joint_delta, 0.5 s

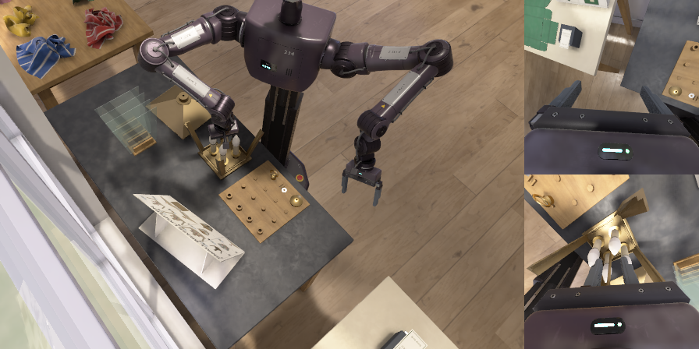R joints 96 36 -119 122 -70 0 -40, 312 -140 231, -17 -5 -98, 55 -83 -5, 33. L joints -3 120 -6 126 -54 -7 110, 450 425 397, 41 22 -88, -27 -90 -35, 110. Torso joints 944. Base. Camera 1204 238 1725, -47 -10 -88, -33 94 7

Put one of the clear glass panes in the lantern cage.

R576799489507480507432500 L503499497499500500498500 B500500500
